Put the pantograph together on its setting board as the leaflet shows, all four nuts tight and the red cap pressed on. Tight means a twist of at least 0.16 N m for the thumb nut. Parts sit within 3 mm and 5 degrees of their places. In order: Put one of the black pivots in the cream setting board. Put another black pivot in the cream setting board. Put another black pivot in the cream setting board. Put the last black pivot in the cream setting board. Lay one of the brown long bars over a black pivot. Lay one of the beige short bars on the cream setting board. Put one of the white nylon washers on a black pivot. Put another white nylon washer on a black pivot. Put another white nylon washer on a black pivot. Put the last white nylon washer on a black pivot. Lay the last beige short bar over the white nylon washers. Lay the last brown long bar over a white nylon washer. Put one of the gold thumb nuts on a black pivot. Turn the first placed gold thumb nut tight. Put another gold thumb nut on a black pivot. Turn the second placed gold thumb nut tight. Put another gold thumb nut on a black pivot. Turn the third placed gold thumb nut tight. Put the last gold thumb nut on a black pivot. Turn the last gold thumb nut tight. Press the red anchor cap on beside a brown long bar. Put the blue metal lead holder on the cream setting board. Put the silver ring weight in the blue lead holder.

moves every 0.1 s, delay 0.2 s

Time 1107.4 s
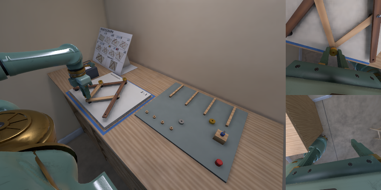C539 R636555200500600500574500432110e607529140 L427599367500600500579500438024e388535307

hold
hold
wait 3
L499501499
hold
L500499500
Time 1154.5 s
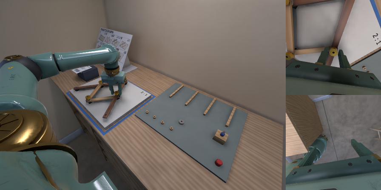C539 R636556200500600500574500432110e607529140 L464602376500600500600500499033e408543330

L500499500500447500500
L500499500500449500500
L500500499500463500500
L500500499500479500500
L500499500500487500500
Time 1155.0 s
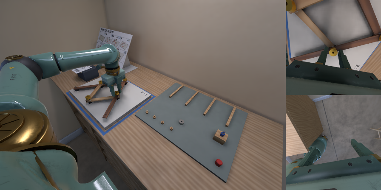C539 R636556200500600500574500432110e607529140 L464602376499600500556501583033e408543330

L500499500500488500500
L500500499500488499500e498498500
L500500499500489499500
L499499500500489500500
L500500500500488501500e500498501
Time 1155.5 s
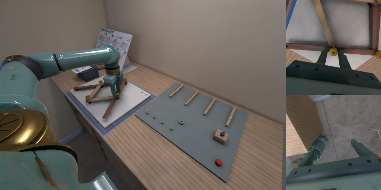C539 R636556200500600500574500432110e607529140 L464602376500600499528501596033e408542330

L500500500500489500500
L500499500500493500500e499498500
Le499496499
Le499495499
Le499496499
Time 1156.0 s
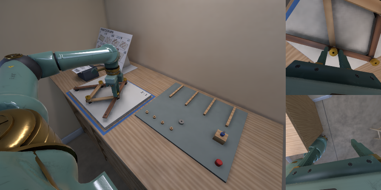C539 R636556200500600500574500432110e607529140 L464602376500600499510501600033e408542330

Le499497499
hold
hold
L500500500500522500486
L500500500500545500500
L499499500500554500500
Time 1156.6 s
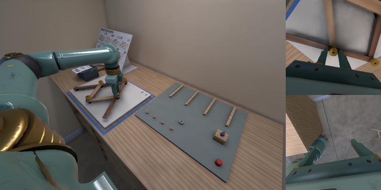C539 R636556200500600500574500432110e607529140 L464602376500600499510501600033e408541330

L499499500500555500500
L499499500500555500500
L500500500500555500494
L500500500500554500500
L500500500500554500500
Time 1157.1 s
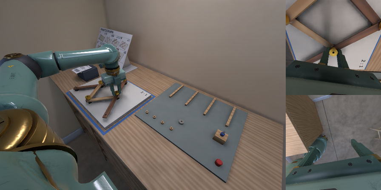C539 R636556200500600500574500432110e607529140 L464602376500600500585500552025e408541330

L499500500500555500500
L499500500500555500500
L500500500500554500500
L500500500501554500500
L500500500501555500500
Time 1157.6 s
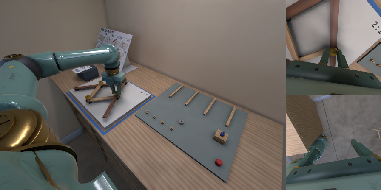C539 R636556200500600500574500432110e607529140 L464602376500600500589500455025e408542330

L500500500500555500500
L500499500500554500500
L500499500500554500500
L500500500500555500500e499497501
L500500500500555500500
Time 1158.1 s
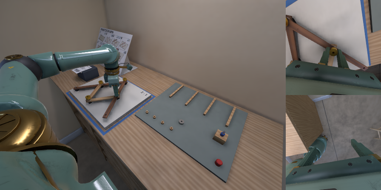C539 R636556200500600500574500432110e607529140 L464602376500600500510500400025e408542330

L500500500501554500500
L500500500501554499500
L500500500500555499500
L500500500500555500500
L500500500500554500500
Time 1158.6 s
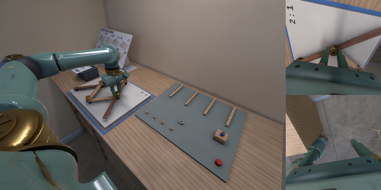C539 R636556200500600500574500432110e607529140 L464602376500600500421500439025e408542330

L500500500500554500500
L500500500500555500500
L500500499500555499500
L500500499500554499500
L500500499500551500500
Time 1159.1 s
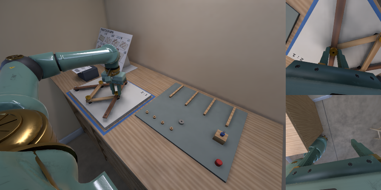C539 R636556200500600500574500432110e607529140 L464602376500600500406500535025e409543330

L500500500500535500500
L499500500500517500500
L499500500500508500500
L499500500500507500500
L500500500500507500500
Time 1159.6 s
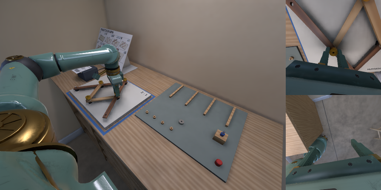C539 R636556200500600500574500432110e607529140 L464602376500600500453500588025e408543330

L500500500500506500500
L500500500500506500500
L499500500500507500500
L499500500500507500500
L499500500500506500500
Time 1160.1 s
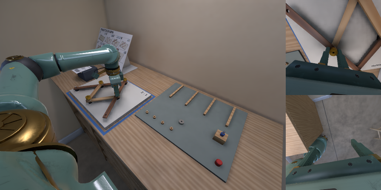C539 R636556200500600500574500432110e607529140 L464602376500600500465500593025e408543330

L499500500500506500500
L500500500500507500500
L500500500500507500500
L500500499500507500500
L501500499500507500500
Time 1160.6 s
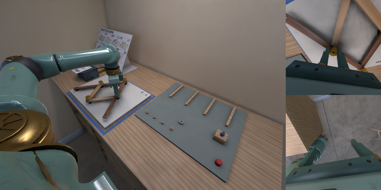C539 R636556200500600500574500432110e607529140 L464602376500600500477500597025e408543330

L500500499500506500500e501506499
L499500500500504500500
Le499505498
hold
hold
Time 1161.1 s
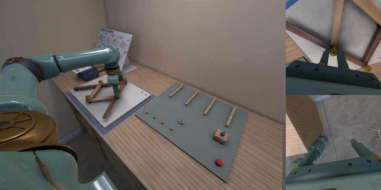C539 R636555200500600500573500432110e607529140 L464602376500600500487500599025e408544330

hold
L500500500500478500514
L500500500500456500509
L500500500500447500500
L500499500500446500500
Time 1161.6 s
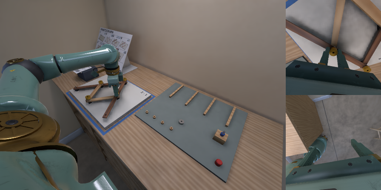C539 R636556200500600500574500432110e607529140 L464602376500600500476500597033e408545330

L500499500500445500500
L500499500500445500500
L500500500500446500500
L500500499500446500500
L499499499500446500500
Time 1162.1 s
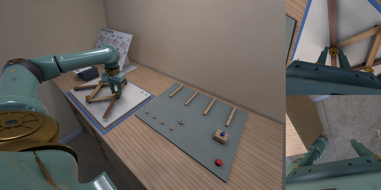C539 R636556200500600500574500432110e607529140 L464602376500600500405500532034e408545330

L499499500500445500500
L500500500500445500500
L500500500500446500500
L500500499500446500500
L499499499500446500500
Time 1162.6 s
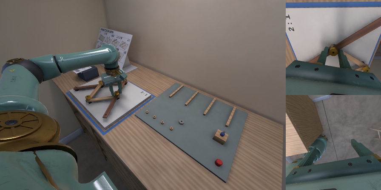C539 R636556200500600500574500432110e607529140 L464602376500600500423500437034e408545330

L499499500500446500500
L500500500500445500500
L500500500500445500500
L500500500500446500500
L500500500500446500500
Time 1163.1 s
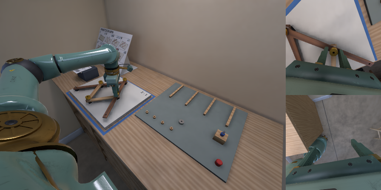C539 R636556200500600500574500432110e607529140 L464602376500600501512501401034e408545330

L500500499500446500500
L500499499500446500500
L500499499500446499500
L500500500500445499500
L499500500500445500500
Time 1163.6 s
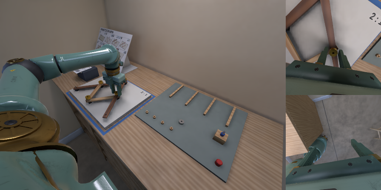C539 R636556200500600500574500432110e607529140 L464602376499600500590501457034e408545330

L500499500500446500500
L500499500500446500500
L500499500500446500500
L499500499500448500500
L499500499500463499500
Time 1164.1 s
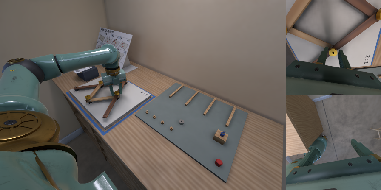C539 R636556200500600500574500432110e607529140 L464602376499600500584501554034e408545330

L500499500500479499500
L500499500500487500500
L500500500500488500500
L500500500500488500500
L500499500500489500500
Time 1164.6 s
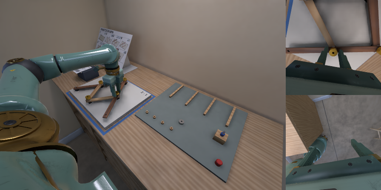C539 R636556200500600500574500432110e607529140 L464602376500600499539501592034e408545330

L500499499500489500500
L500500499500488500500e499494501
L499500500500489500500
L499499501501493500500e499494501
hold
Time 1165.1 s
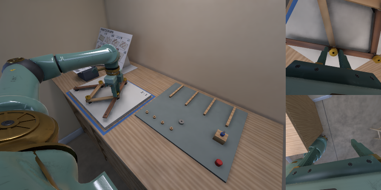C539 R636556200500600500574500432110e607529140 L464602376500600499517501598034e408544330

hold
hold
L500499499500522500486
L500499499500545500500
L500500499500554500500
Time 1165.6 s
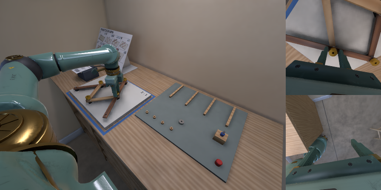C539 R636556200500600500574500432110e607529140 L464602376500600500511500599034e408543330

L500500499500554500500
L500500500500554500495
L499499500500555500506
L499499500500555500505
L500499500500555501500
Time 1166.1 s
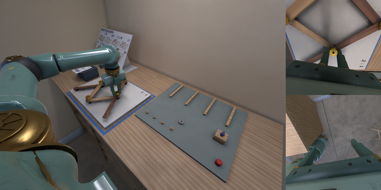C539 R636556200500600500574500432110e607529140 L464602376500600500586500551023e408543330

L500499500500554501500
L500499500500554500500
L500499500500554500500
L500499500501555500500
L500499500501555500500e499497501
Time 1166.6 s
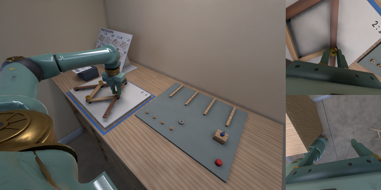C539 R636556200500600500574500432110e607529140 L464602376500600500589500454023e408544330

L500499500500554500500
L500499500500554500500
L500500500500554500500
L500500500500555500500
L500499500500555500500
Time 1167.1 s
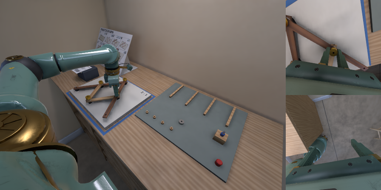C539 R636556200500600500574500432110e607529140 L464602376500600500509500400023e408543330

L500499500500554499500
L500499500501554499500
L500499499501554499500
L500499500500555500500
L500499500500555500500
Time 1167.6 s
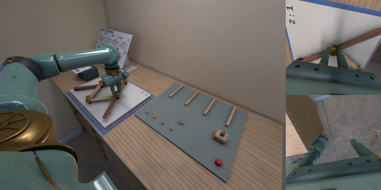C539 R636556200500600500574500432110e607529140 L464602376500600500420500439023e408543330

L500499500500554500500
L500499499500554500500
L500499500500554500500
L500500500500554499500
L500500500500552499500
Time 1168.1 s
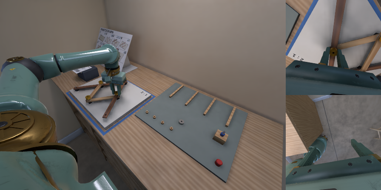C539 R636556200500600500574500432110e607529140 L464602376500600500406500535023e409544330

L500499499500536500500e499496501
L500499499500520500500
L500499500500511500500
L499499500500510500500
L499499500500510500500
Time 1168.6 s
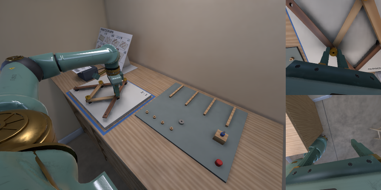C539 R636556200500600500574500432110e607529140 L464602376500600500456500590023e408543330

L500499499500509500500
L500499499500509500500
L500500500500510500500
L500500500500510500500
L500499500500510500500
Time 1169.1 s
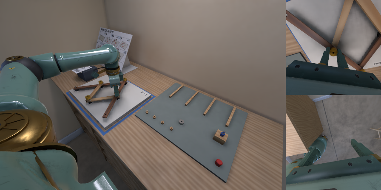C539 R636556200500600500574500432110e607529140 L464602376500600500472500596023e408543330

L500499499500509500500e500508498
L499499499500506500500
hold
hold
hold
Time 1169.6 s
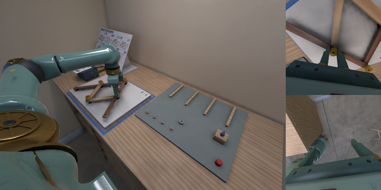C539 R636555200500600500574500432110e607529140 L464602376500600500488500599023e408545330

L500499500500477500514
L500500500500455500511
L499500500500446500500
L499500499500446500500
L500499499500446500500
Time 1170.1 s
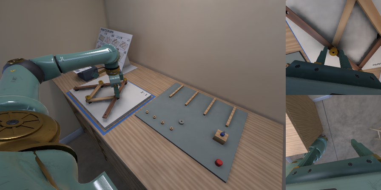C539 R636556200500600500574500432110e607529140 L464602376500600500458500591037e408545330

L500499500500446500500
L500500500500445500507
L500500500500445500500
L500499500500446500500
L500499500500446500500
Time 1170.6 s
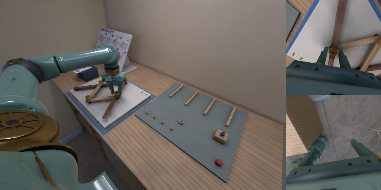C539 R636556200500600500574500432110e607529140 L464602376500600500401500512034e408545330

L500500499500446500500
L499500499500445500500
L499499500500445500500
L500499500500445500500
L500500500500446500500
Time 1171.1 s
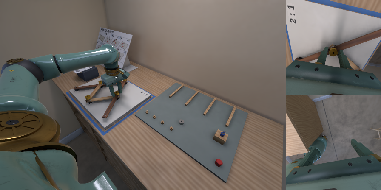C539 R636556200500600500574500432110e607529140 L464602376500600500437500423034e408545330

L500500500500446500500
L500499500500446500500
L500499499500446500500
L500500499499446500500
L499500500499445500500
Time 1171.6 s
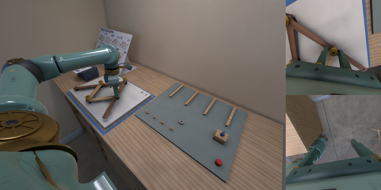C539 R636556200500600500574500432110e607529140 L464602376500600501532501405034e408545330

L500499500500445500500
L500499500500446500500
L500500499500446500500
L500500500500446500500
L500499500500446500500
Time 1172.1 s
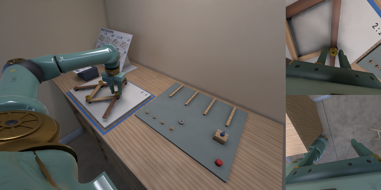C539 R636556200500600500574500432110e607529140 L464602376500600500597500477034e408545330

L499499500500445500500
L499500499500446500500
L500500499500449500500
L500500500500464500500
L500500500500480500500
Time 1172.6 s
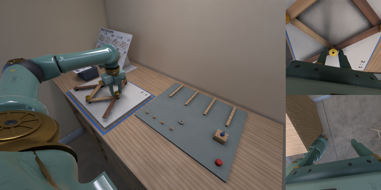C539 R636556200500600500574500432110e607529140 L464602376500600499572501570034e408545330

L500499500500489500500
L500499499501491500500
L500499499501490500500
L499500500500490500500
L499500500500491500500
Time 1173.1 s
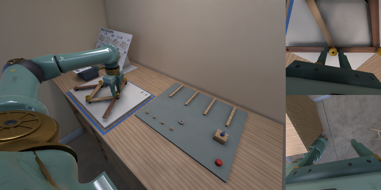C539 R636556200500600500574500432110e607529140 L464602376500600500537500593034e408545330

L500500500500491500500
L500499500500490500500
L500499500500490500500e500495501
L500500500500491500500e499491501
L499499500500494500500
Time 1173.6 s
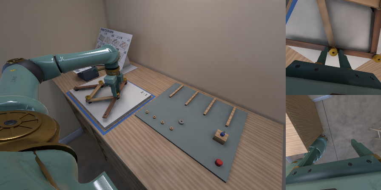C539 R636556200500600500574500432110e607529140 L464602376500600500520500598034e408545330

hold
hold
hold
L500499500500523500485
L500500500500545500500
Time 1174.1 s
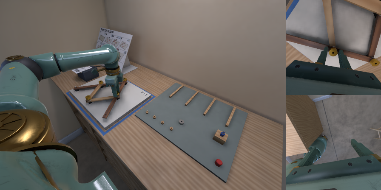C539 R636556200500600500574500432110e607529140 L464602376500600499511501599034e408543330

L500500500500554500500
L500500500500555500500
L500500500500555500494
L500500500500554500500
L500500500500554500500
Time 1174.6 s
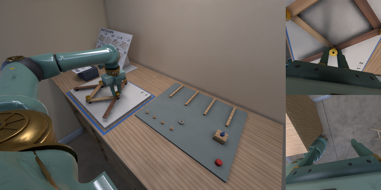C539 R636556200500600500574500432110e607529140 L464602376500600500581500559025e409543330

L500500499500554500500
L499500499500555500500
L499500500500555500500
L499500500500554500500
L499500500500554501500
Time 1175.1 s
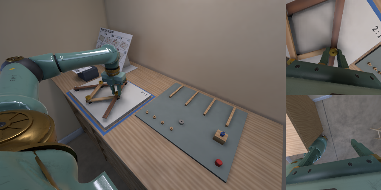C539 R636556200500600500574500432110e607529140 L464602376500600500593500463025e408544330

L499500500500554501500
L499500500500555500500
L499500500501555500500
L499500500501555500500
L499500500501554501500
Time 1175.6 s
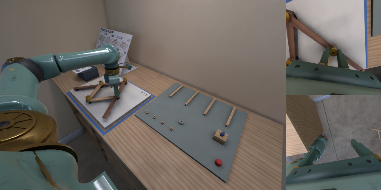C539 R636556200500600500574500432110e607529140 L464602376501600500518499402025e408544330

L500500500500554501500
L500501500500555500500
L500501500500555500500e499498500
L499501500501554500500
L500501501500554500500
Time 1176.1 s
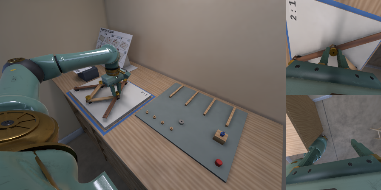C539 R636556200500600500574500432110e607529140 L464602376500600500426500432025e408545330

L499501501500555500500
L499501500500555499500
L500501500500554499500
L500501500500555500500
L500501500500555500500
